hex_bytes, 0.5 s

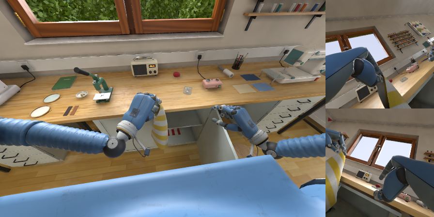R 340 540 458, -56 48 67, -20 -87 46, 33, tips 26 35 198, 27 118 200, 11 70 119, -18 64 107. L -28 432 452, 37 53 76, -23 85 -48, 0, tips 25 -62 198, 30 -84 201, 11 -72 102, -18 -69 90. Head -8 46. Camera 1413, 0 72 69, 100 0 0

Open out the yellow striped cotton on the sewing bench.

90766793F8B38BDC3BCE67FE7FA8008037F28018027F48018008007F785D6D5741800800800FFF800800800800800800800800800800800800800800
